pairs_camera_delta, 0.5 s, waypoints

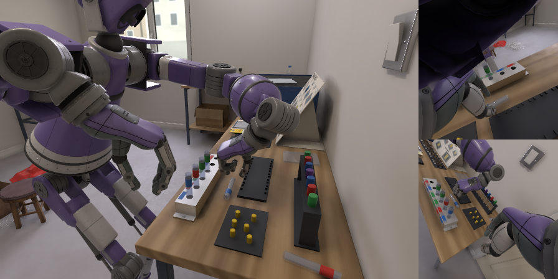R -106 70 385, 2 93 37, 98 -9 17, 19, tips 15 30 125, 21 64 125, 4 64 125, -12 64 122. L 71 91 643, 10 82 57, 94 10 -31, 14, tips 15 -27 124, 15 -68 126, 7 -43 74, -10 -40 66. Base. Camera 1190, -2 -93 -37

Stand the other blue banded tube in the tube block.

R: position x=+0 y=+0 z=+0 grip=+1 thumb thumb_x=+0 thumb_y=+0 thumb_z=+0 index index_x=+0 index_y=+0 index_z=+0 middle middle_x=+0 middle_y=+0 middle_z=+0 ring ring_x=+0 ring_y=+0 ring_z=+0 | L: position x=-13 y=+9 z=+8 rotation rx=+5.8 ry=+0.7 rz=-1.9 grip=-1 thumb thumb_x=+0 thumb_y=+0 thumb_z=+0 index index_x=+0 index_y=+0 index_z=+0 middle middle_x=+0 middle_y=-1 middle_z=+1 ring ring_x=+0 ring_y=+0 ring_z=+0 | base forward=+0 left=+0 turn_left=+0.0
